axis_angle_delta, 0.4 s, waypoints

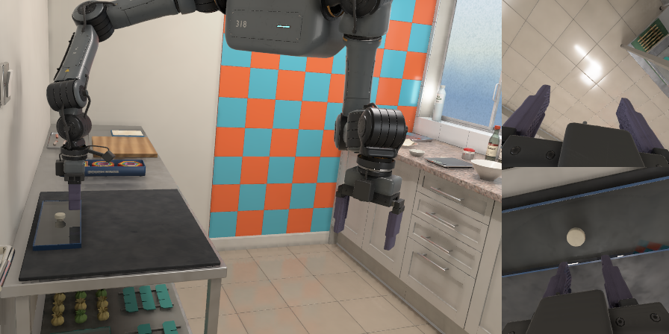R 415 -334 71, 0 0 -100, -54 -84 0, 44. L 274 421 190, 0 0 -100, 0 -100 0, 94. Base. Camera 1080 726 524, -78 -57 -26, -61 79 9

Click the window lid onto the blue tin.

right position: 3.4 -1.5 -1.0; rotation: 0.66 0.72 0.23 0.5
left position: 0.0 0.0 0.0
base: 0.0 0.0 0.0
